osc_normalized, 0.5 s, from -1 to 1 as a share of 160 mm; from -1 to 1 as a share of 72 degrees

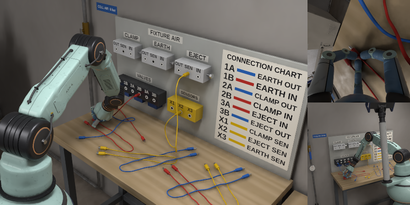R 492 367 8, 0 64 -77, 1 -77 -64, 11, tips 0 -13 133, 13 6 132, -13 5 132. Base. Camera -397 -860 880, 64 61 -46, 69 -72 0

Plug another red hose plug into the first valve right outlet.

[0.000, 0.000, 0.000, 0.000, 0.000, 0.000, 0.95, 0.000, -0.011, -0.006, -0.018, -0.010, -0.010, 0.015, -0.010, -0.010, 0.000, 0.000, 0.000]
